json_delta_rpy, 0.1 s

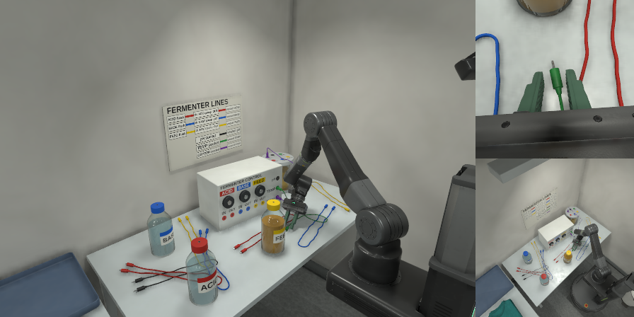R 485 -68 781, -15 69 -71, 98 22 0, 27. Base. Camera -231 879 1537, 70 -63 -33, -67 -74 -3

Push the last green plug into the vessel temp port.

{"arm": {"position": {"x": 0.4, "y": 0.6, "z": -1.2}}}
